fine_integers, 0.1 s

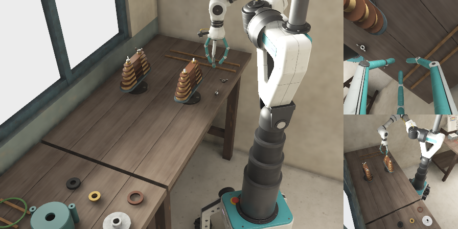R 81 -537 81, 0 0 -100, -42 -91 0, 40, tips 0 -27 199, 22 13 200, -23 13 200. Base. Camera 546 1008 1051, -12 -77 -63, -98 17 -3
8149,-53727,8126,-30631,6807,72,3960,0,-2662,19939,2246,1286,19981,-2261,1303,19952,0,0,0

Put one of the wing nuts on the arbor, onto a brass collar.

8215,-54029,7934,-30601,6802,90,3964,0,-2667,19936,2257,1285,19976,-2297,1324,19967,-549,835,-3
